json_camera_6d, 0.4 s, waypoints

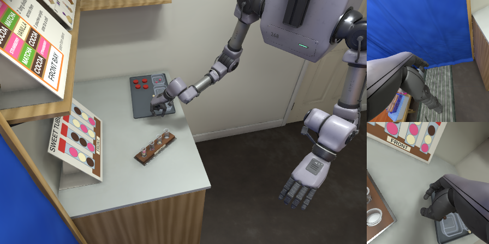R -133 -42 1405, 1 72 69, -96 -18 20, 11, tips 15 28 124, 22 65 125, 5 43 74, -11 40 66, -27 38 59. L 354 209 828, 0 72 70, 72 -48 50, 96, tips 15 12 123, 26 -105 124, 5 -106 125, -16 -106 122, -40 -102 103. Base. Camera 1040, 0 -72 -70
{"right": {"position": [-0.133, -0.042, 1.405], "rotation": [-0.267, 0.670, -0.692, -0.964, -0.181, 0.196], "gripper": 0.011, "thumb": [0.015, 0.028, 0.124], "index": [0.022, 0.065, 0.125], "middle": [0.005, 0.043, 0.074], "ring": [-0.011, 0.040, 0.066], "little": [-0.027, 0.038, 0.059]}, "left": {"position": [0.354, 0.209, 0.828], "rotation": [-0.690, -0.505, 0.519, 0.724, -0.480, 0.495], "gripper": 0.096, "thumb": [0.015, 0.012, 0.123], "index": [0.026, -0.105, 0.124], "middle": [0.005, -0.106, 0.125], "ring": [-0.016, -0.106, 0.122], "little": [-0.040, -0.102, 0.103]}, "base": [0.000, 0.000, 0.000]}

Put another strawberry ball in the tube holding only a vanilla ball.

{"right": {"position": [-0.141, -0.137, 1.516], "rotation": [-0.571, 0.574, -0.587, -0.821, -0.394, 0.413], "gripper": 0.012, "thumb": [0.015, 0.027, 0.124], "index": [0.022, 0.065, 0.125], "middle": [0.005, 0.044, 0.073], "ring": [-0.011, 0.040, 0.066], "little": [-0.027, 0.038, 0.059]}, "left": {"position": [0.354, 0.210, 0.828], "rotation": [-0.690, -0.503, 0.520, 0.724, -0.480, 0.496], "gripper": 0.096, "thumb": [0.015, 0.012, 0.123], "index": [0.026, -0.105, 0.124], "middle": [0.005, -0.106, 0.125], "ring": [-0.016, -0.106, 0.122], "little": [-0.040, -0.102, 0.103]}, "base": [0.000, 0.000, 0.000]}
